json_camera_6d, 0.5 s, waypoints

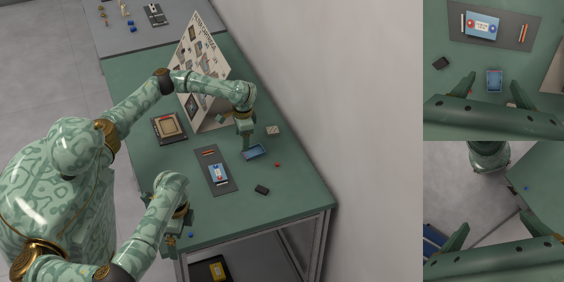R -88 263 1528, 5 71 70, 21 -69 69, 110. L 106 -5 1943, 3 71 70, -23 -68 70, 76. Base. Camera 1461, -5 -71 -70
{"right": {"position": [-0.088, 0.263, 1.528], "rotation": [-0.978, -0.111, 0.178, 0.205, -0.693, 0.691], "gripper": 0.110}, "left": {"position": [0.106, -0.005, 1.943], "rotation": [-0.973, 0.180, -0.143, -0.228, -0.677, 0.700], "gripper": 0.076}, "base": [0.000, 0.000, 0.000]}

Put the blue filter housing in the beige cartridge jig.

{"right": {"position": [-0.088, 0.263, 1.528], "rotation": [-0.978, -0.112, 0.178, 0.205, -0.693, 0.691], "gripper": 0.110}, "left": {"position": [0.144, 0.017, 1.990], "rotation": [-0.904, 0.326, -0.276, -0.425, -0.621, 0.659], "gripper": 0.076}, "base": [0.000, 0.000, -0.001]}
